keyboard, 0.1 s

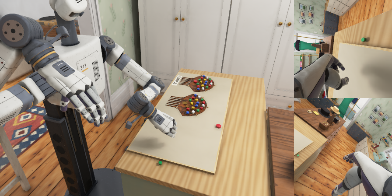R -173 317 469, 0 100 0, 93 0 -38, 96, tips 15 -12 123, 21 106 124, 4 106 125, -13 107 122, -28 104 102. L 78 687 811, 41 82 40, -65 -4 76, 13, tips 15 -27 124, 15 -67 126, 6 -43 74, -10 -40 66, -22 -39 60. Base. Camera 759, -2 52 86, 100 4 0

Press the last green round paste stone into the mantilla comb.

L> a10 s21 i1 q1 l2
